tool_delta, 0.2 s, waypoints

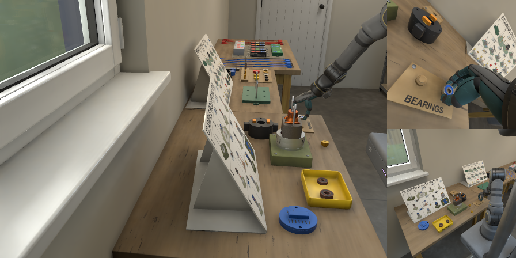R 420 546 1347, 0 100 0, -90 0 44, 23, tips 13 21 104, 18 56 105, 3 57 105. Base. Camera 575, 0 40 91, 100 1 0

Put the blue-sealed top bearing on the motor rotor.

R502500480500500500485t501512497i499491497m501496499 B500500500
